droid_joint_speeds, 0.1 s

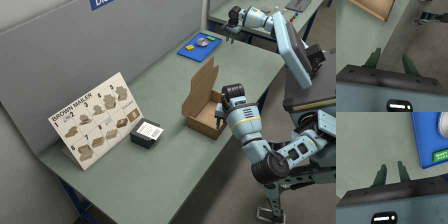R joints 140 60 -105 49 96 -93 -76, 566 -617 81, 2 -1 -100, 90 -43 2, 31. L joints 145 60 -83 112 111 -109 -34, 440 300 190, -1 0 -100, -100 2 1, 60. Torso joints 304. Base. Camera 417 1116 1102, 24 -65 -72, -95 -32 -2

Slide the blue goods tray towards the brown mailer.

[0.02, 0.02, 0.00, 0.07, -0.01, -0.01, 0.04, 0.72, 0.00, 0.03, 0.00, 0.01, 0.00, 0.00, -0.01, 0.46, 0.000, -0.004, -0.144, 0.37]
